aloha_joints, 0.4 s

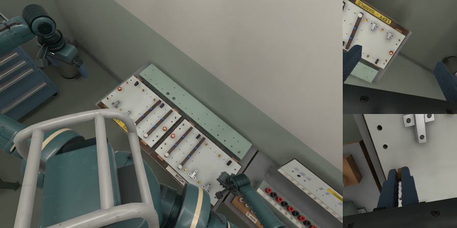R joints 44 93 -87 124 -117 53 -121, 250 -404 51, 1 -1 -100, 32 95 0, 7. L joints -1 121 22 111 126 -96 29, 339 362 444, 0 0 -100, 0 100 0, 110. Torso joints 506. Base. Camera 67 -99 1047, 40 8 -91, 39 -92 9
[-0.017, 2.107, 0.381, 1.933, 2.201, -1.674, 0.506, 1.00, 0.760, 1.625, -1.519, 2.166, -2.043, 0.933, -2.110, 0.06, 0.506, 0.000, 0.000, 0.000]

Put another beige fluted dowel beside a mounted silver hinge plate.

[-0.019, 2.109, 0.382, 1.932, 2.201, -1.673, 0.506, 1.00, 0.650, 1.748, -1.628, 2.281, -2.239, 0.778, -1.994, 0.00, 0.506, 0.000, 0.000, 0.000]
